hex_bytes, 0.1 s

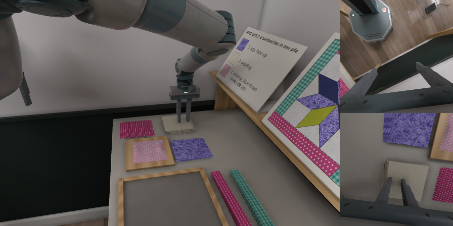R 69 567 902, 1 100 0, -99 1 -17, 30. L -604 405 767, 0 100 0, -99 0 15, 128. Base. Camera 598, 1 51 86, 100 -1 0

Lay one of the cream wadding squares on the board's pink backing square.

8008008007FD8067FFCFD800800800800800800000800800800
